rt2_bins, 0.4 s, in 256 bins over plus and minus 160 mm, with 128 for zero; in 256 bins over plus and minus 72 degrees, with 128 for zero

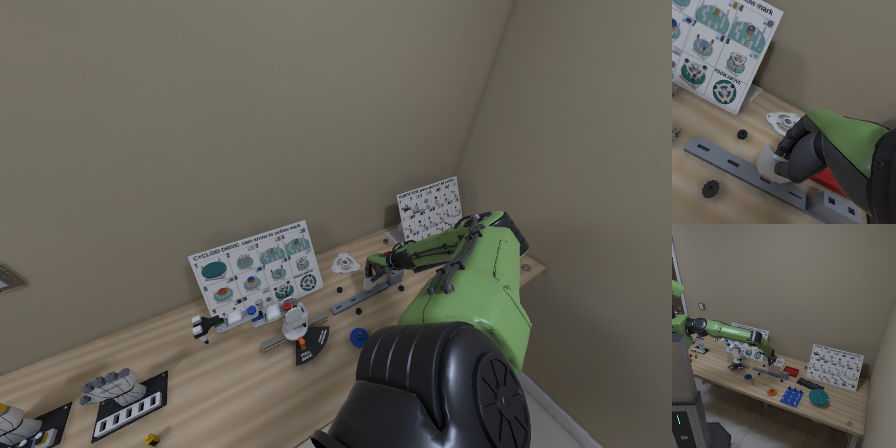R 306 -606 111, 7 15 -99, 90 -44 0, 2, tips 15 37 124, 24 54 125, 6 54 125, -10 42 56. Base. Head -55 38. Camera 100 -72 808, 45 -65 -62, -82 -57 0

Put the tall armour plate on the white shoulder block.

0 132 129 144 143 122 131 255 128 128 128 128 128 128 128 128 128 128 128 128 128 128 128 128 128
